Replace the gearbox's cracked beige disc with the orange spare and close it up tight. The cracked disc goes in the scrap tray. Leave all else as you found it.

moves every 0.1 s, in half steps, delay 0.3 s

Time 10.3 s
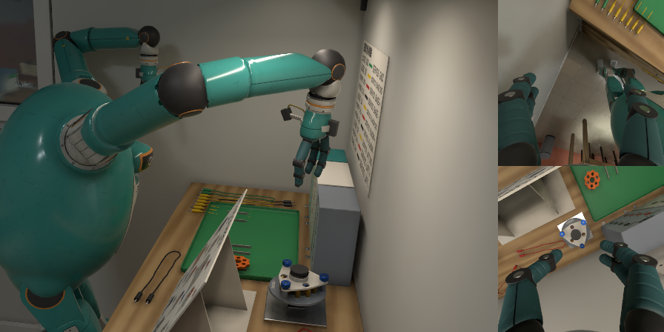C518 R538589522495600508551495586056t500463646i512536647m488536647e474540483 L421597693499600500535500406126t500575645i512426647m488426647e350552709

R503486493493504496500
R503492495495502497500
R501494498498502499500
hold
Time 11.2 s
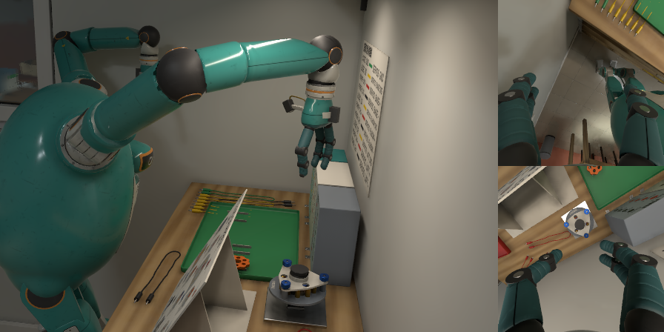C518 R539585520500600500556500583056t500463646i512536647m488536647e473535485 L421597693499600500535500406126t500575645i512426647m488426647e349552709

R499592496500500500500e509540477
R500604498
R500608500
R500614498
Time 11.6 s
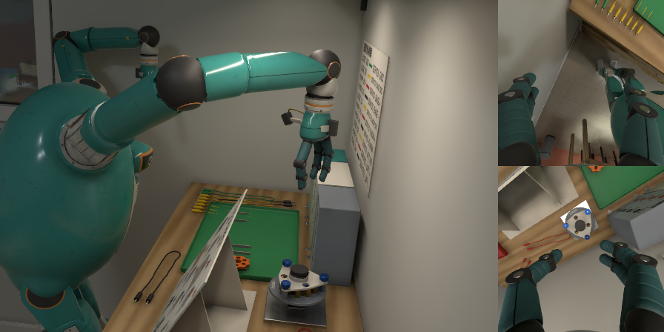C518 R539597519500600500556500583056t500463646i512536647m488536647e474542481 L421597693499600500535500406126t500575645i512426647m488426647e349552709

R500610498500500500500
R500598500
R500584500
R500562500
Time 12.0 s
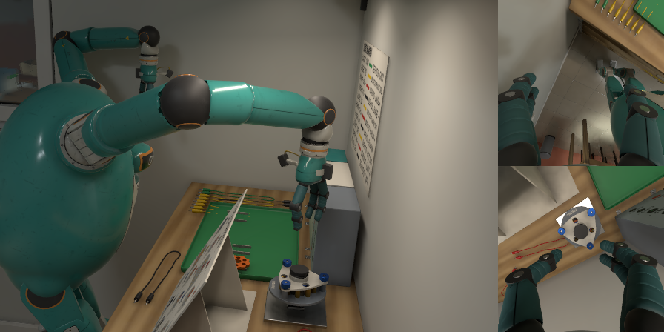C518 R539621519500600500556500583056t500463646i512536647m488536647e477548480 L421597693499600500535500406126t500575645i512426647m488426647e349552709

R500540500
R500518500
R500506500
hold
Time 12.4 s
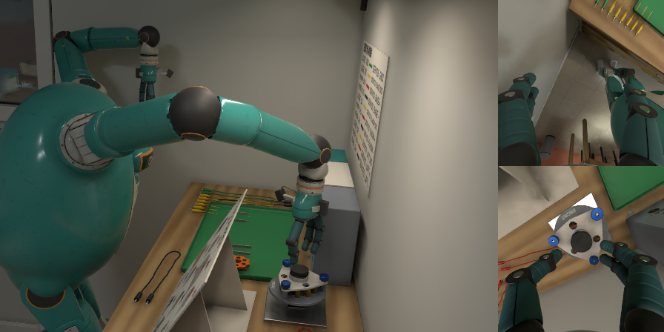C518 R539638519499600500556500583056t500463646i512536647m488536647e480552481 L421597693499600500535500406126t500575645i512426647m488426647e349552709

hold
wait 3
R498518500
R496534501
R498534500
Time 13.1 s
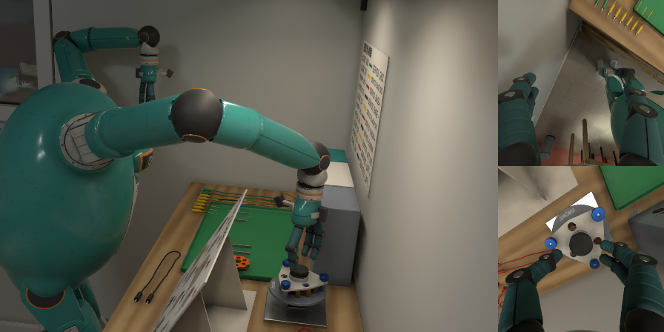C518 R539639519500600500555500583056t500463646i512536647m488536647e480552481 L421597693499600500535500406126t500575645i512426647m488426647e349552709

R500524500
R500512500
hold
hold
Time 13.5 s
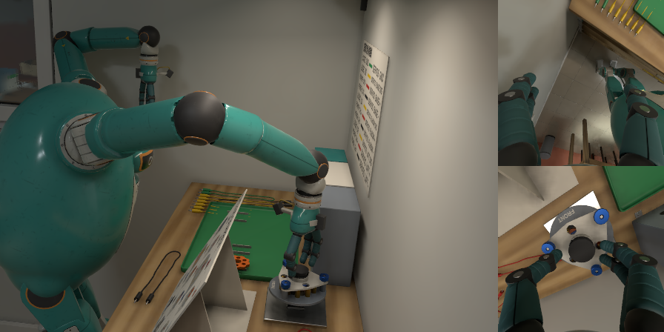C518 R538645519500600500555500583056t500463646i512536647m488536647e482554482 L421597693499600500535500406126t500575645i512426647m488426647e349552709

Rt500505500i500495500m500495500
hold
Rt500505500i500495500m500495500
Rt500505500i500495500m500495500
Rt500505500i500495500m500495500
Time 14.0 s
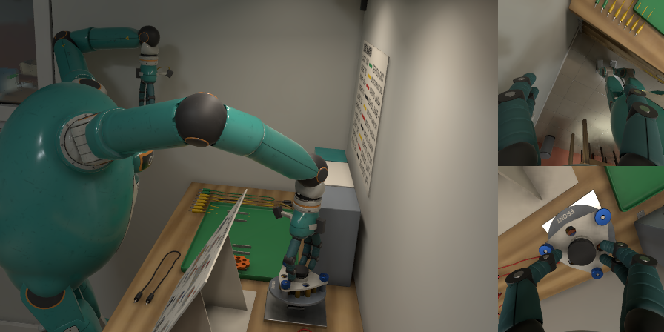C518 R538646519500600500555500583052t500465646i512534647m488534647e482554482 L421597693499600500535500406126t500575645i512426647m488426647e349552709

Rt500505500i500495500m500495500
Rt500505500i500495500m500495500
Rt500505500i500495500m500495500
Rt500502500i500499500m500495500
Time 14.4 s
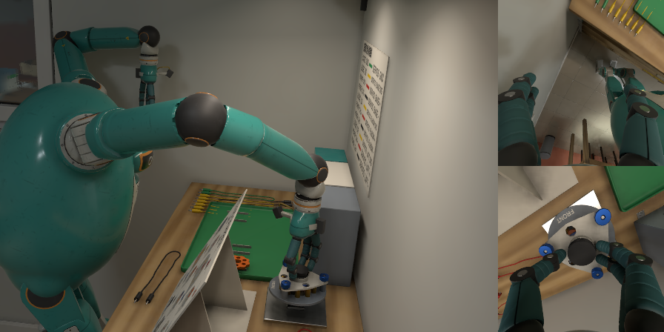C518 R538646519500600500555500583041t500471646i512528647m488528647e482554482 L421597693499600500535500406126t500575645i512426647m488426647e349552709

Ri500499500m500499500
Rt500510497i500493498m500494498
Rt500519493i500486496m500488496
Rt500525490i500481494m500482494
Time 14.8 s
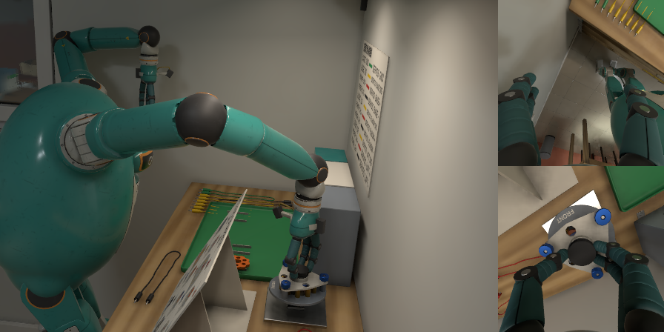C518 R538646519500600500555500583035t500473646i512526647m488524647e482554482 L421597693499600500535500406126t500575645i512426647m488426647e349552709

R500500500
R500494500i500481494m500482494
R500488500
R499480506498498500500
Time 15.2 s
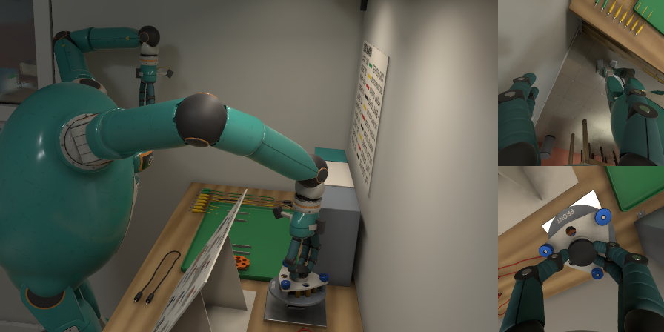C518 R538646519500600500555500583030t500477645i512524646m488523646e482554482 L421597693499600500535500406126t500575645i512426647m488426647e349552709

R499476515498494500500
R496482534500488500500
R487488559500482500500
R476494582498476500500
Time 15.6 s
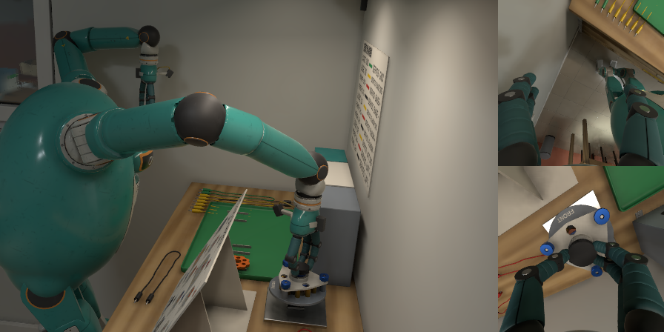C518 R538643520500600500555500584030t500477645i512524646m488523646e482553482 L421597693499600500535500406126t500575645i512426647m488426647e349552709

R468498602500470500500
R463500613500466500500
R462504616500464500500
R460506616500464500500e533486572
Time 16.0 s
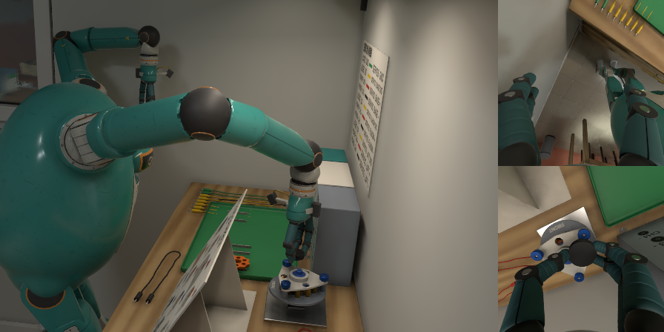C518 R534641534500600499541501591030t500477645i512524646m488523646e486551488 L421597693499600500535500406126t500575645i512426647m488426647e349552709

R459508614500466500500e533490579
R459510614500466500500e532496583
R459516614502464501500e529502588
R459518612502464501500
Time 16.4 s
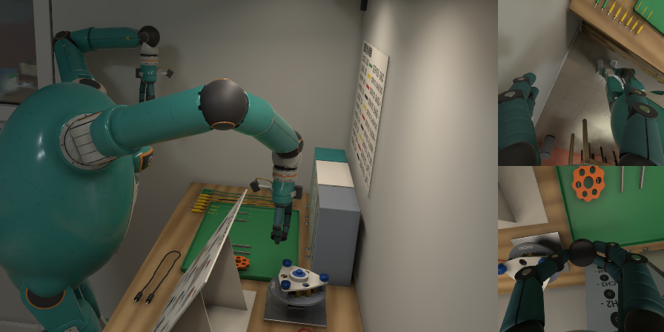C518 R526642559500600499515501599030t500477645i512524646m488523646e493549504 L421597693499600500535500406126t500575645i512426647m488426647e350552709

R459520612502466500500
R458532611500466500500
R460536608500464500500
R464544599500466500500
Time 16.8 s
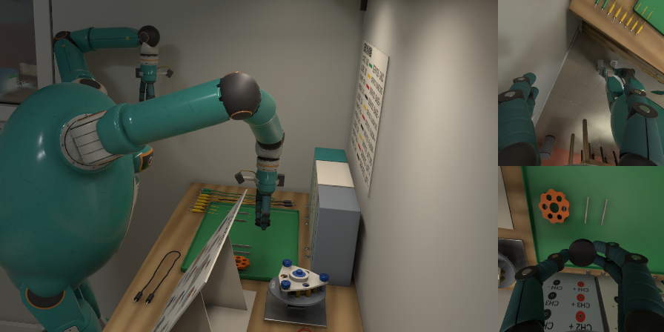C518 R516645584500600500489500599030t500477645i512524646m488523646e499550525 L421597693499600500535500406126t500575645i512426647m488426647e349552709

R468554582500470500500
R477560559502474500500
R485562534502480500500
R493552514502488500500
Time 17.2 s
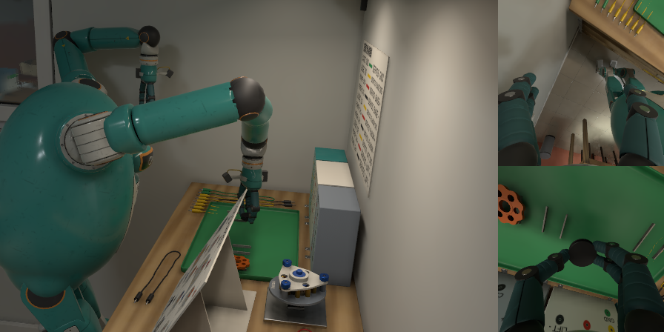C518 R507654607500600499464501593030t500477645i512524646m488523646e501558546 L421597694499600500535500406126t500575645i512426647m488426647e350552709

R499538504
R502522500
hold
hold
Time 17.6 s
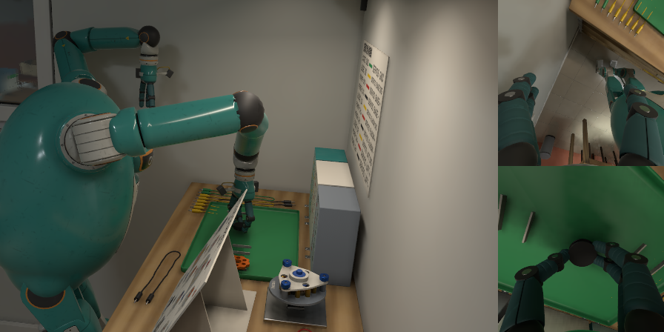C518 R504667614500600500452500588030t500477645i512524646m488523646e501566552 L421597693499600500535500406126t500575645i512426647m488426647e349552709

hold
R500500500500500500500
hold
hold
hold
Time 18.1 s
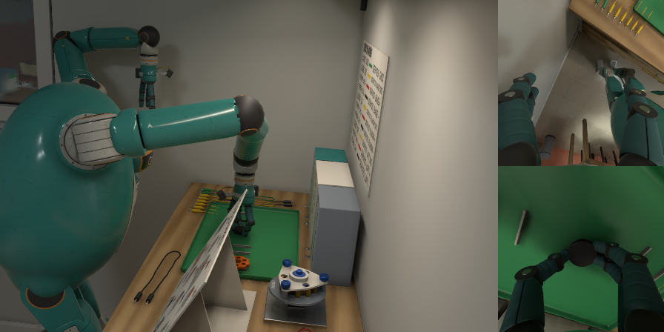C518 R505668614500600500452499588030t500477645i512524646m488523646e501567552 L421597693499600500535500406126t500575645i512426647m488426647e349552709

Rt500519493i500484495m500485495
R500502500t500508498i500493499m500493499
R500504498t500499500i500501500m500501500
Rt500498500i500502500m500502500
Rt500498500i500503500m500503500
Rt500497499i500505500m500504500
Rt500494500i500508500m500508500
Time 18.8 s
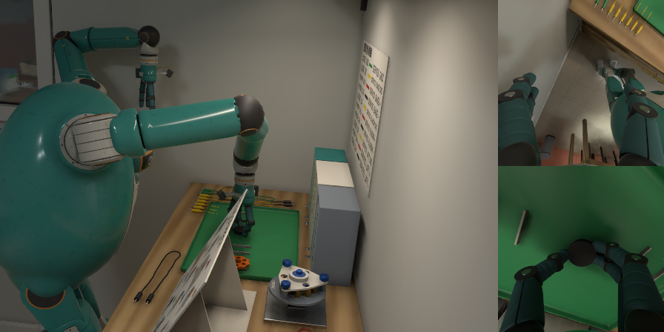C518 R505668614500600500452500588033t500474645i512525646m488524646e501567551 L421597693499600500535500406126t500575645i512426647m488426647e349552709

Rt500492500i500509500m500509500
Rt500495501i500509501m500510501
Ri500507501m500508501
hold
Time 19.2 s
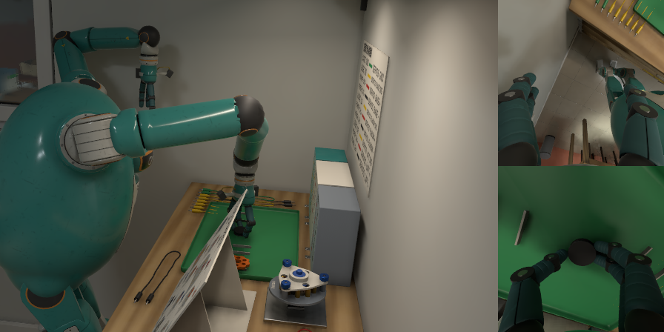C518 R505668614500600500452500588043t500469645i512530646m488529646e501567551 L421597693499600500535500406126t500575645i512426647m488426647e349552709

Ri500503501m500503501
Rt500503499i500499500m500499500
R498492499t500508499i500494500m500494500
R498476499t500512498i500491499m500491499
R499452488498508499500t500498500i500499500m500499500
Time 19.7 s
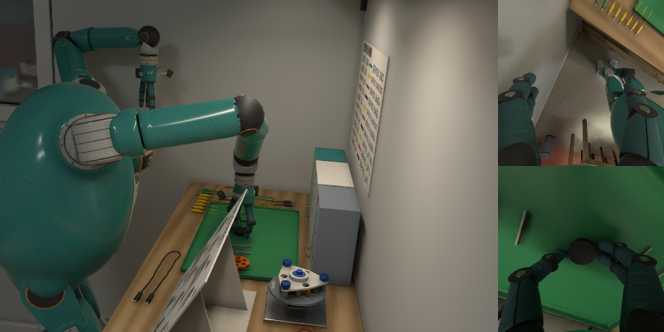C518 R505668614500600501452499588050t500467645i512534646m488534646e501567551 L421597693499600500535500406126t500575645i512426647m488426647e349552709

R499436471498516500500t500494501
R506434445500526500500i500504501
R516442418500532500500
R527452397500534500500
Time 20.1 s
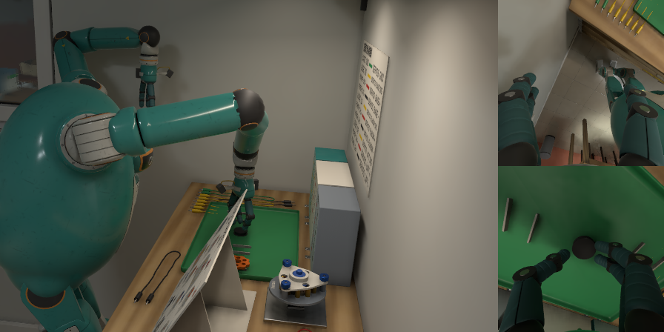C518 R504659611500600500457500590042t500471645i512530646m488530646e501560547 L421597694499600500535500406126t500575645i512426647m488426647e349552709

R535460387500536500500t500499500
R540468384500538502500
R542476383500538502500e474482397
R544482383498538500500
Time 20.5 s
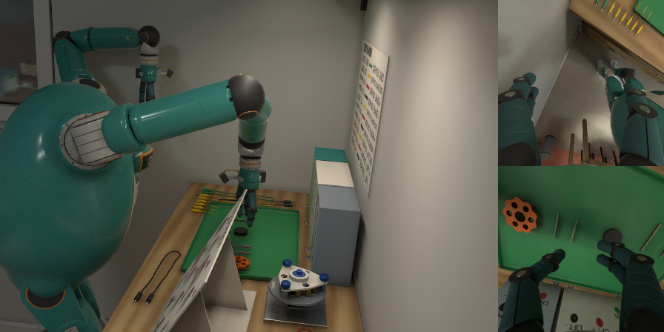C518 R510648590501600500481500598047t500467645i512532647m488532646e499551526 L421597693499600500535500406126t500575645i512426647m488426647e349552709

R547484386498538500500
R549488386498538500500
R553490385500538500500
R555492386500538500500
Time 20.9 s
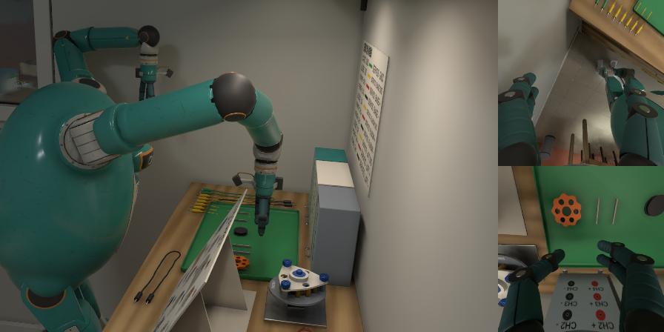C518 R520643564500600500510500599048t500467645i512532647m488532646e493548504 L421597693499600500535500406126t500575645i512426647m488426647e349551709

R558496388498536500500
R562498389498536500500e479508464
R566500396500538500500
R566502413500534498500
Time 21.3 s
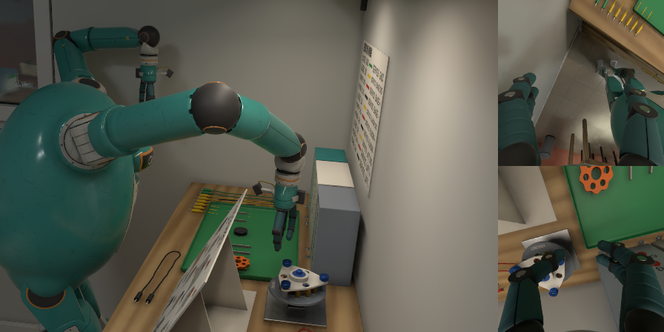C518 R532641539500600500538500592048t500467645i512532647m488532646e486551489 L421597693499600500535500406126t500575645i512426647m488426647e349551709

R562504430498526499500
R552508459498518500500
R541510484500510500500
R524508496500504498500
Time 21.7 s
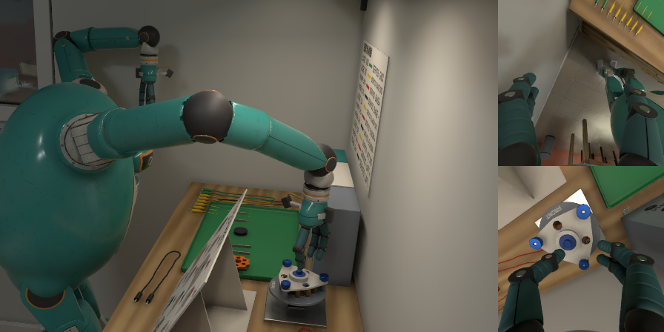C518 R546641519500600500560500580048t500467645i512532647m488532646e485554486 L421597693499600500535500406126t500575645i512426647m488426647e349552709

R508504500
hold
hold
hold
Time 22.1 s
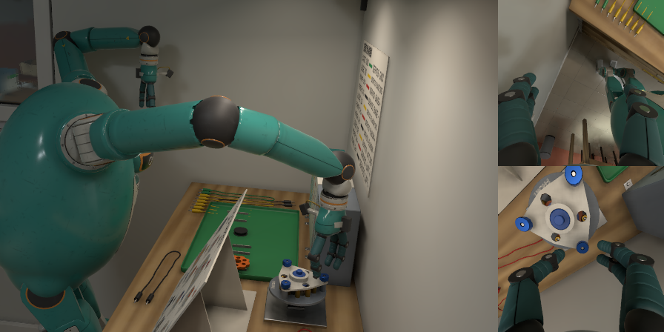C518 R552643517500600500564500577048t500467645i512532647m488532646e488556489 L421597693499600500535500406126t500575645i512426647m488426647e349552709

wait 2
R500510500500510500500t500507500i500493500m500494500
R500520500500518500500t500503500i500499500m500499500
R500524500500514500500t500506499i500496499m500496500
R500520500t500503500i500497500m500498500
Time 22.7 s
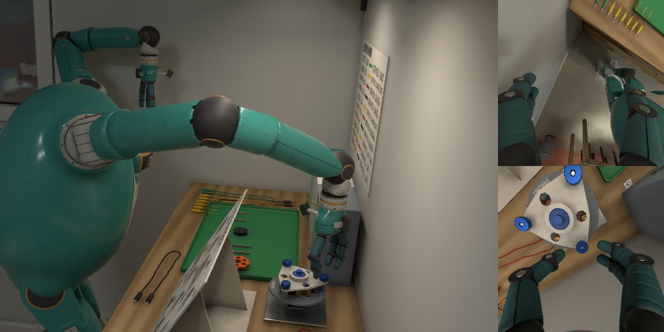C518 R552643517500600500564500577048t500467645i512532647m488532646e488556489 L421597693499600500535500406126t500575645i512426647m488426647e349552709

R500512500t500505500i500495500m500496500
Rm500496500
Rt500504500i500495500m500496500
Ri500496500m500496500
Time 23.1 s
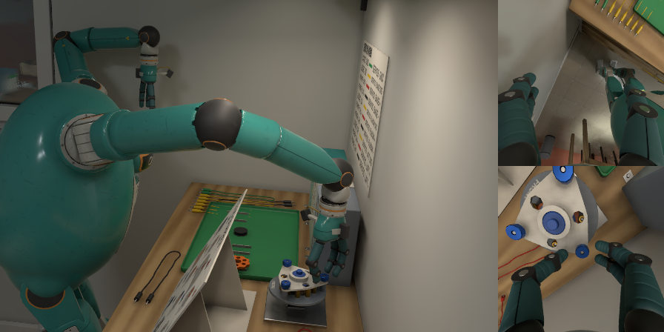C518 R552648517500600500570500571037t500473645i512527646m488528646e489558490 L421597693499600500535500406126t500575645i512426647m488426647e349552709

Rt500503500i500498500m500498500
Ri500497500m500498500
R500500500500496500500t500510500i500490500m500490500
R500500500500494500500t500510500i500489500m500489500
R500500500500492500500t500505500i500495500m500489500
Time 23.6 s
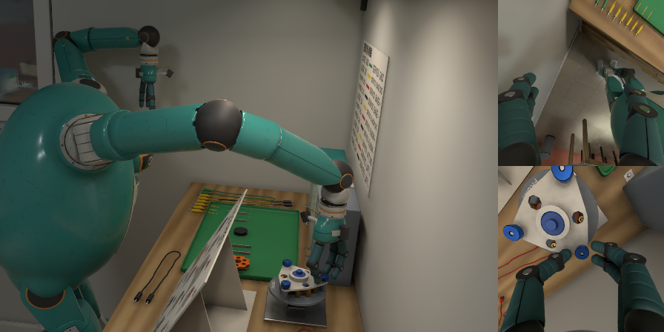C518 R552648517500600500570500571027t500478645i512522647m488523646e489558490 L421597693499600500535500406126t500575645i512426647m488426647e349552709

R500500500500492500500t500499500m500495500
R500500500500492500500t500506498i500496498m500499499
R500500500500486502500t500513495i500491496m500495497
R500500500500448500500t500515494i500489496m500493496
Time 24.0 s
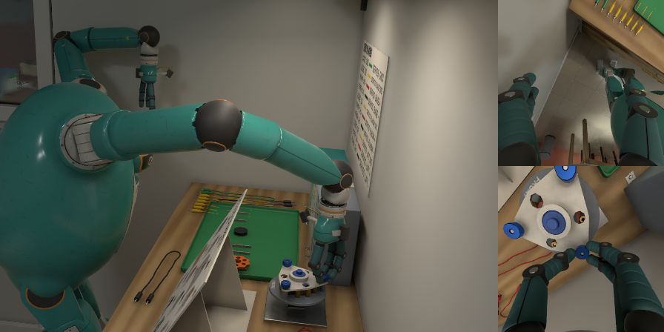C518 R552648517500600500567500575015t500483646i512516647m488514647e489558490 L421597693499600500535500406126t500575645i512426647m488426647e349552709

R502500500500408500500m500492497
R502500501500392500500
R502500501500388500500m500492497e502506500
R502498501500388500500t500515494i500488496m500491497
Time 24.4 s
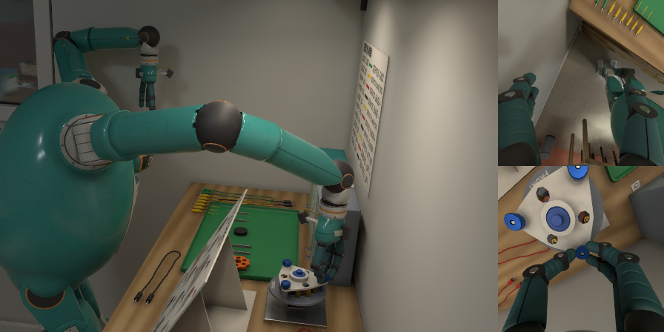C518 R552648517500600500543500590012t500485645i512515646m488514646e489559489 L421597693499600500535500406126t500575645i512426647m488426647e349552709

R502500501500386500500t500516493i500487495m500489496
R502500501500386500500t500517492i500486495
R500498502500388500500
R501498504500388500500e500502500
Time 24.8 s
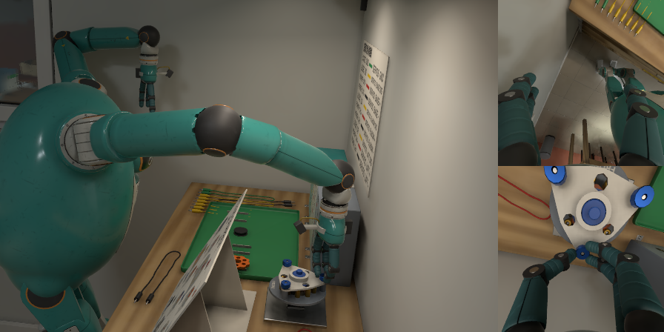C518 R553648517500600500461500592011t500485645i512514646m488513646e490561488 L421597693499600500535500406126t500575645i512426647m488426647e349552709

R501500504500386500500
R500500502500388500500
R499498502500388500500
R499498502500386500500
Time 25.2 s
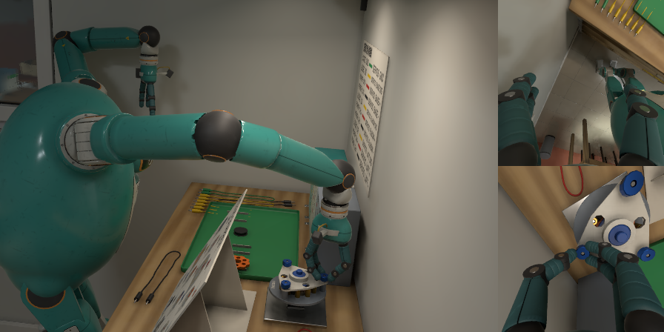C518 R553648518500600499405500532011t500486645i512514647m488513646e490563488 L421597693499600500535500406126t500575645i512426647m488426647e349551709

R499500502502394500500e499502496
R498500500502434500500
R500498500500476500500
hold
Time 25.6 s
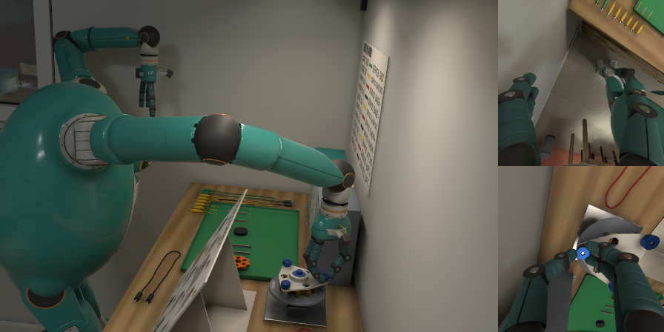C518 R553648518500600500413499450011t500486645i512515647m488513646e489564487 L421597693499600500535500406126t500575645i512426647m488426647e349552709

hold
hold
Rt500511495i500490496m500493497
hold
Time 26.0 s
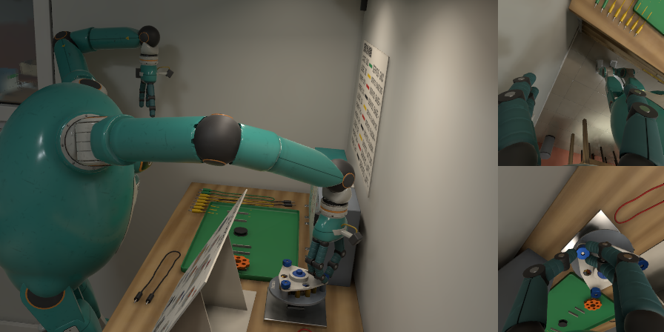C518 R553648518500600500424500434011t500486645i512515647m488514646e489564487 L421597693499600500535500406126t500575645i512426647m488426647e349552709

hold
R500500500500504500500t500508497i500493497m500495498
R500500500500514500500t500502500i500498500m500499500
R502500500500552500500t500499500i500501500m500501500
R502500500500592500500t500498500i500502500m500502500
R501500498500610500500t500497500i500503500m500503500
R500500498500616500500t500496500i500504500m500503500e499490504
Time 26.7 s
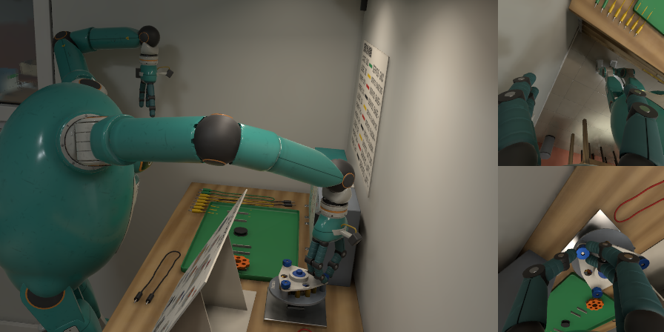C518 R553648518500600500418500442013t500485646i512515647m488515646e490564487 L421597693499600500535500406126t500575645i512426647m488426647e349552709

R500500498500616500500
R500500498500616500500
R498504499500616500500m500501500
R500500498500614500500t500499500m500501500e501488506
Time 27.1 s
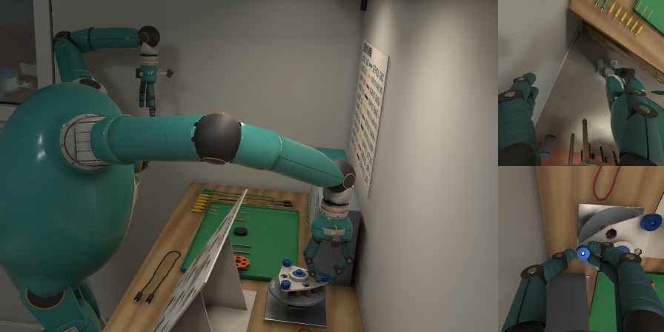C518 R553648518500600500402500521020t500481646i512519647m488518647e489562488 L421597693499600500535500406126t500575645i512426647m488426647e349551709

R498498499500614500500
R498498499500616500500m500501500
R498498499500616500500
R498502499500616502500
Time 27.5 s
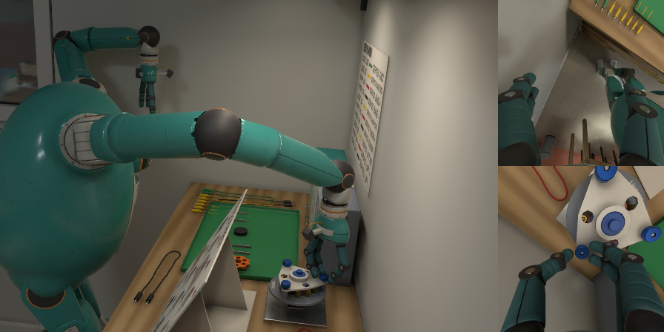C518 R553648517500600500452500588023t500480646i512520647m488519647e490561488 L421598693499600500535500406126t500575645i512426647m488426647e350552709

R498500500500616502500e502490508
R498500500500606500500
R498500500500566500500
R498500500500524500500
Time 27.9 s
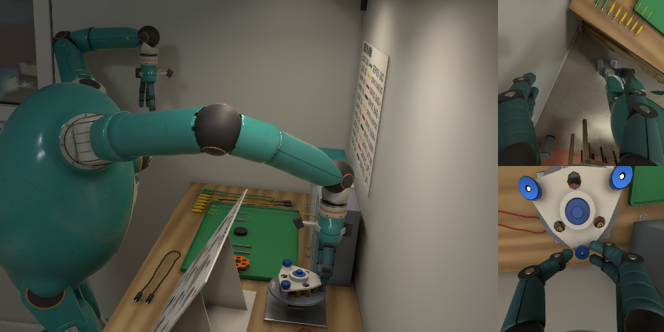C518 R552648517500600500536500593024t500479646i512520647m488520647e490559489 L421597693499600500535500406126t500575645i512426647m488426647e349552709

R500500500
hold
hold
hold
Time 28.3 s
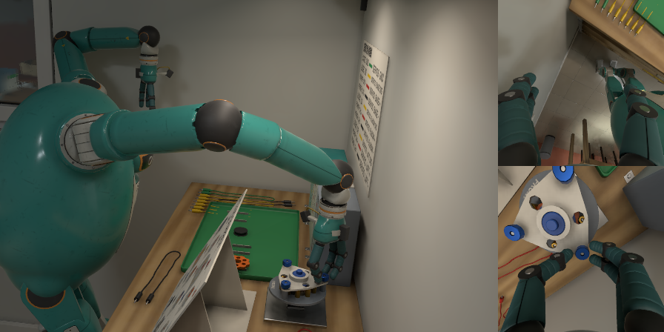C518 R552648517500600500570500571024t500479646i512520647m488520647e489558490 L421597693499600500535500406126t500575645i512426647m488426647e349552709

R500500500500496500500t500505500i500494500m500495500
R500500498500492500500
R500500498500492500500t500505500i500494500m500495500
R500500500500486500500t500505500i500494500m500495500
R502500500500448500500t500501500i500498499m500497500
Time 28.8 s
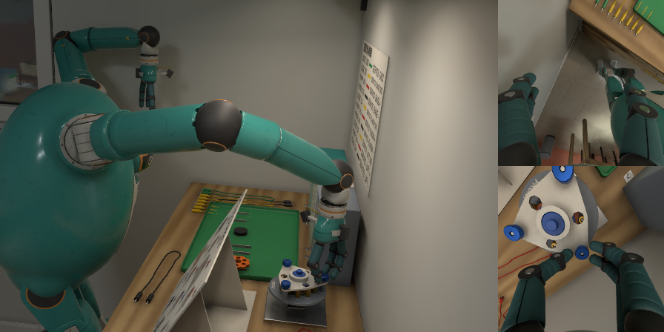C518 R552648517500600500569500573020t500481646i512518647m488518647e489558490 L421597693499600500535500406126t500575645i512426647m488426647e349552709

R502500500500408500500t500505498i500495498m500497499
R502500500500390500500t500509496i500493497m500495498e500504498
R502500500500386500500t500512494i500491496m500493496
R504500501500386500500
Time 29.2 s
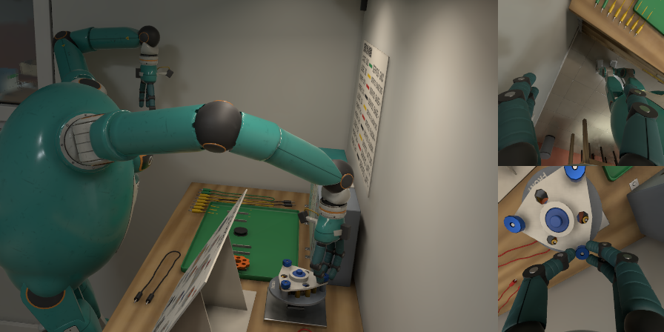C518 R552648517500600500545500589015t500483646i512515648m488514647e489559489 L421597693499600500535500406126t500575645i512426647m488426647e349552709

R504500501500386500500t500511496i500490497m500492497
R502498501500386500500
R502498501500386500500
R503498503502386500500e500504498
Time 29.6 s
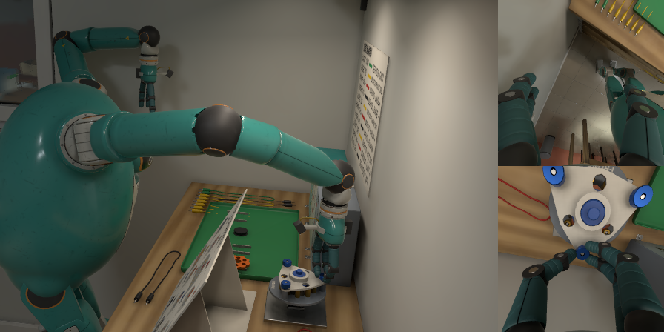C518 R553648517499600500463500593012t500485645i512515647m488514646e490561488 L421597693499600500535500406126t500575645i512426647m488426647e349552709

R501500504502386500500
R501500504500386498500
R499498504500386498500
R499500502500386500500e500502498
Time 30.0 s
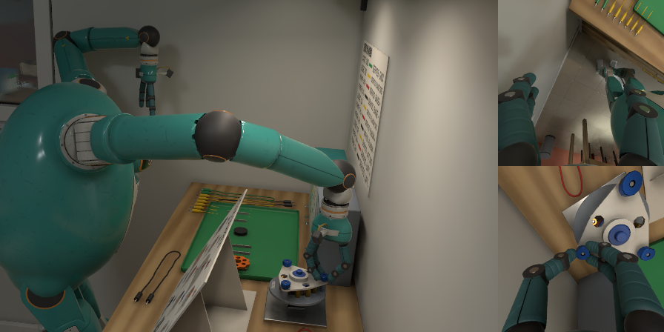C518 R553648518499600500406499533012t500485645i512515647m488514646e490563488 L421597693499600500535500406126t500575645i512426647m488426647e349552709

R499500502500394500500
R499498502500434500500
R500500500500476500500
R500500500
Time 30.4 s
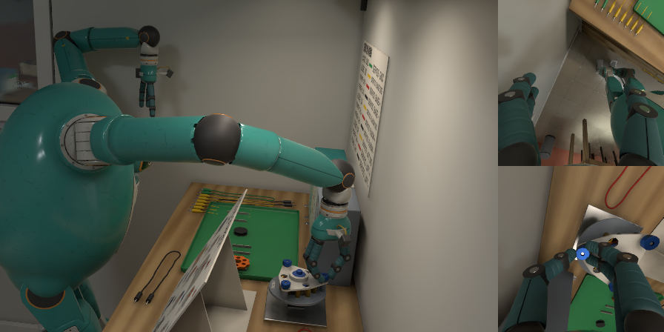C518 R553648518500600500413500451012t500485645i512514647m488514646e489564487 L421597693499600500535500406126t500575645i512426647m488426647e349552709

hold
Rt500508497i500493497m500495498
hold
hold
